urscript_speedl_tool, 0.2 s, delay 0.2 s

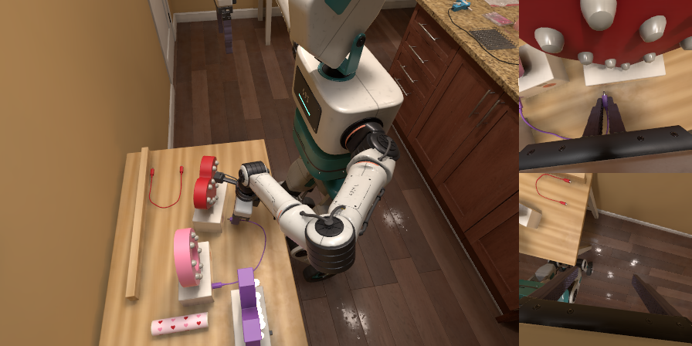R -117 577 1016, 0 100 0, -25 0 97, 128. L -69 876 461, -23 97 1, 8 0 100, 12. Base. Camera 927, 1 80 59, 100 -1 0

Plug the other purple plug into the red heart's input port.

speedl(in_tool([0.000, 0.000, 0.000, 0.00, 0.00, 0.00]), a=5) # right
rq_move(0) # right
speedl(in_tool([0.035, 0.002, 0.013, 0.00, 0.00, 0.00]), a=5) # left
rq_move(255) # left
set_base([0.000, 0.000, 0.00])
